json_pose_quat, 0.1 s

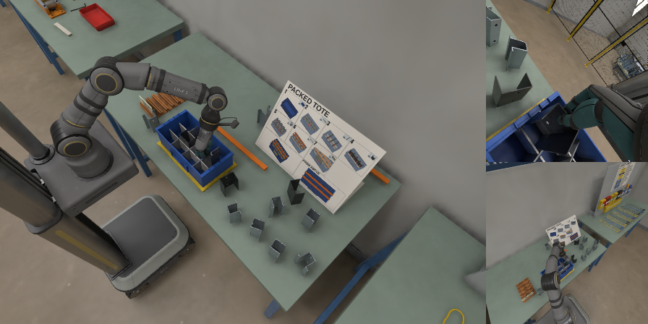R 379 -275 142, 8 3 -100, -98 -18 -9, 0, tips 12 35 105, 16 46 105, 3 44 106. Base. Camera 78 -789 1031, 36 38 -85, 74 -68 0
{"arm": {"position": [0.379, -0.275, 0.142], "rotation": [0.037, -0.769, 0.638, -0.023], "gripper": 0.000, "thumb": [0.012, 0.035, 0.105], "index": [0.016, 0.046, 0.105], "middle": [0.003, 0.044, 0.106]}, "base": [0.000, 0.000, 0.000]}

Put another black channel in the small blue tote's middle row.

{"arm": {"position": [0.380, -0.275, 0.137], "thumb": [0.011, 0.055, 0.096], "index": [0.017, 0.034, 0.099], "middle": [0.004, 0.038, 0.102]}}
